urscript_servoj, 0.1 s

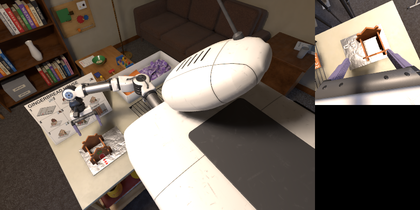R joints 14 91 -89 82 117 -99 -105, 663 272 979, -46 3 -89, 8 100 -1, 109. Torso joints 689. Base. Camera -4 247 1816, 53 -34 -77, -58 -81 -4
servoj([0.2510, 1.5807, -1.5617, 1.4352, 2.0402, -1.7261, -1.8407])
rq_move(2)
set_torso([0.689])
set_base([0.000, 0.000, 0.0000])

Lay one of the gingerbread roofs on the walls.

servoj([0.4424, 1.5968, -1.5475, 1.6090, 2.0370, -1.6572, -1.6980])
set_base([0.000, 0.000, 0.0002])
